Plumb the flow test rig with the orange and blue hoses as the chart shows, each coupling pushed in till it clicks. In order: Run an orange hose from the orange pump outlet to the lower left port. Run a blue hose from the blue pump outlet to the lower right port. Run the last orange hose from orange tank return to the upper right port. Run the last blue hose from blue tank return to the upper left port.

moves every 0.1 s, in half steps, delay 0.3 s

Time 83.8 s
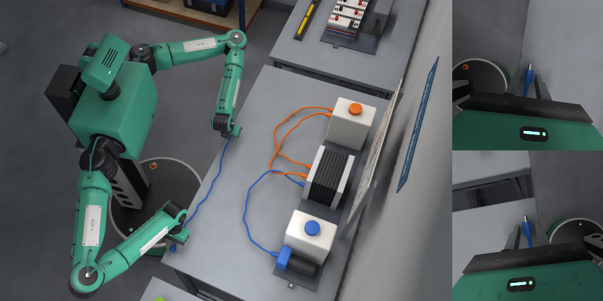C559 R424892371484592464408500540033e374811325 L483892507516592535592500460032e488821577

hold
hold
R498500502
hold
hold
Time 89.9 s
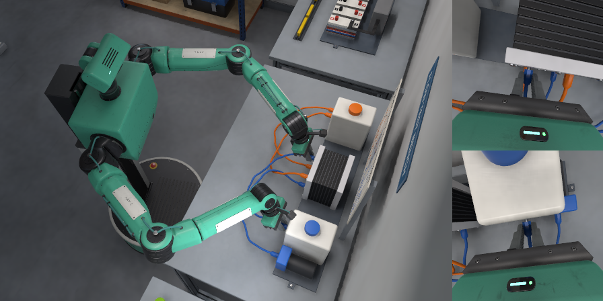C559 R532861383535592484459500409017e431797349 L564861455535592485460500408017e493808541

R516500493 L514494493
hold
hold
R507500497 L505494495
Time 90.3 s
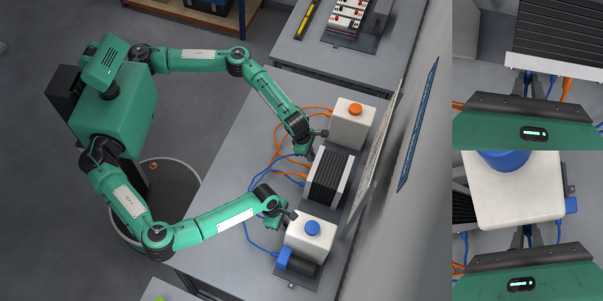C559 R533861382535593485460500409017e432797350 L565861455535593485460500408017e493808539

R502500500 L501494496
R500500500
L500494498
hold
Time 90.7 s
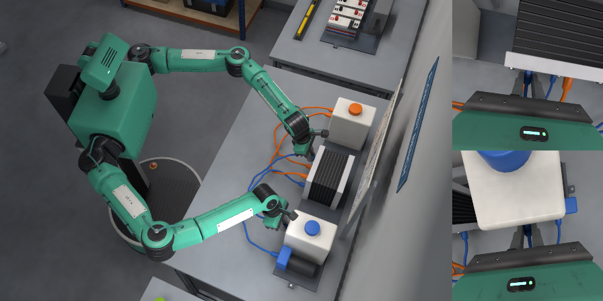C559 R533861382535592484459500409017e432797350 L565861455535593485460500408017e493808539

hold
R498498502500500500500 L498498502500500500500
hold
hold
hold
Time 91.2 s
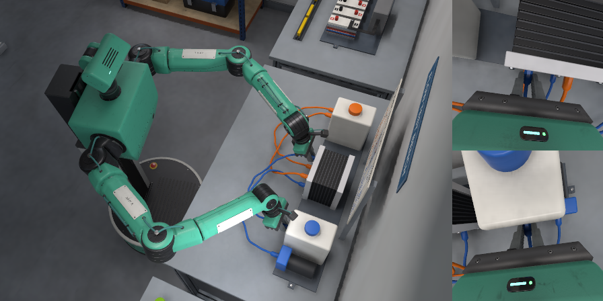C559 R533861382535592484459500409017e431797350 L565861455535592485460500408017e493808540

hold
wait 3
R498498502500500500516 L497498504500500500516
hold
hold
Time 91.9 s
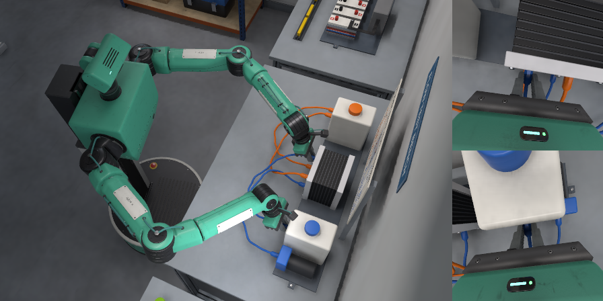C559 R533861382535592484460500409017e431797349 L565861455535592485460500408016e493808541

R497496504
R495492503 L495492503
R489476506 L489472506498502498500
R477458512500500498510 L480450510498502498510
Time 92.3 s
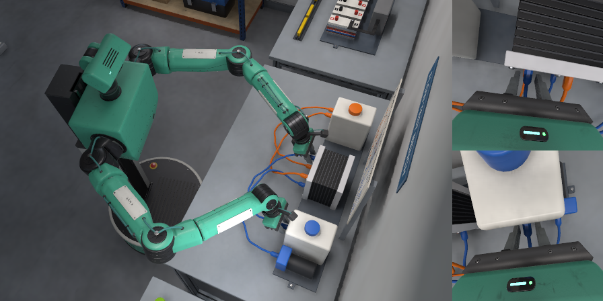C559 R533861382535592484460500409033e431797349 L565861455535592485460500408032e493808541

R461440521 L461434519498500500500
R448432526500500500513 L444430525498500500522
R439432528 L437432530e496462550
R439440528500500500504 L437444530500500502504
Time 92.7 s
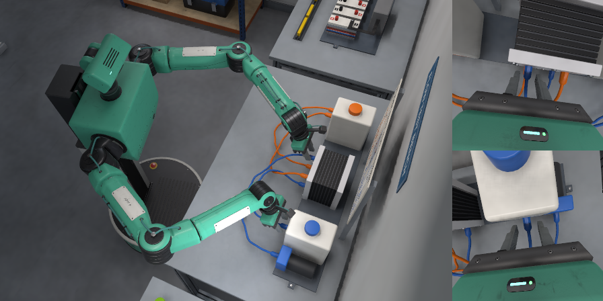C559 R530856384536592484460500409043e429795348 L562855456536592484459500409042e493806544

R446456526 L444460523
R457472520 L458474518
R477486512 L476488509
hold
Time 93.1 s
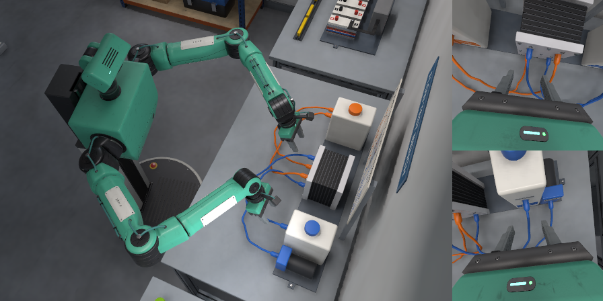C559 R518843389536592484460501409060e423789345 L549842461536592483459499409060e492798555

hold
hold
hold
hold
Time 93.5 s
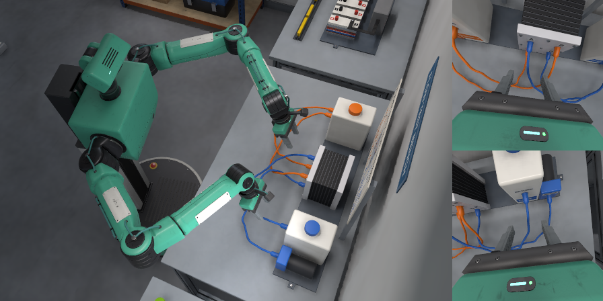C559 R514840391536592485460501409060e420788343 L545840463536592483459499409060e491796559

R495496503 L496496501
L496494501
hold
hold
hold
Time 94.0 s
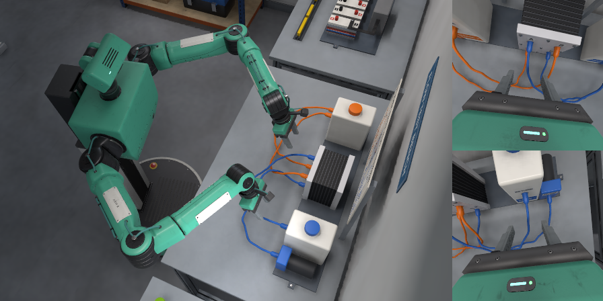C559 R514840391536592485460501409060e420787343 L545839463535592483459499409060e491796559

hold
hold
hold
hold
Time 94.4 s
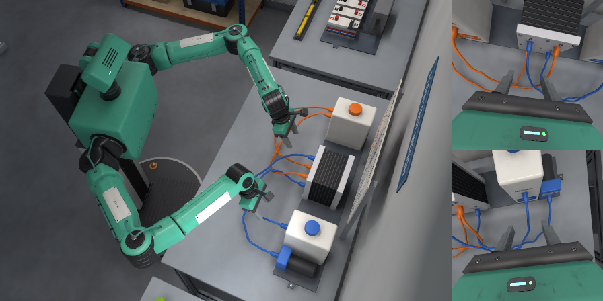C559 R514840391536592485460501409060e420787343 L545839463535592483459499409060e491796559

hold
hold
hold
hold
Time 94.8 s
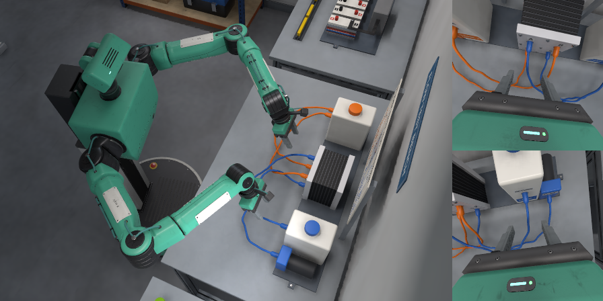C559 R514840391536592485460501409060e420787343 L545839463535592483459499409060e491796559

done
